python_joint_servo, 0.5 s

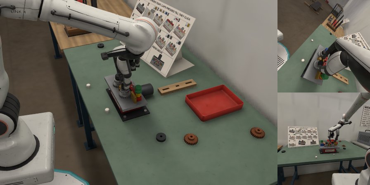R joints -1 5 109 12 89 -138, 484 134 139, 2 0 -100, -15 99 0, 18, tips 22 39 177, 21 95 178, 9 62 105, -14 57 94, -31 55 85. Torso joints 392. Base. Camera 358 -676 755, 17 75 -64, 98 -22 0
arm.servo_j([-0.011, 0.082, 1.904, 0.207, 1.557, -2.410])
arm.gripper.move(0.018)
arm.move_thumb(0.022, 0.039, 0.177)
arm.move_index(0.021, 0.095, 0.178)
arm.move_middle(0.009, 0.062, 0.105)
arm.move_ring(-0.014, 0.057, 0.094)
arm.move_little(-0.031, 0.055, 0.085)
torso.move(0.392)
base.move(0.000, 0.000, 0.000)

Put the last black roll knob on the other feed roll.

arm.servo_j([-0.040, 0.195, 1.796, 0.066, 1.733, -2.641])
arm.gripper.move(0.015)
arm.move_thumb(0.022, 0.040, 0.177)
arm.move_index(0.021, 0.092, 0.178)
arm.move_middle(0.009, 0.062, 0.106)
arm.move_ring(-0.014, 0.057, 0.093)
arm.move_little(-0.030, 0.055, 0.085)
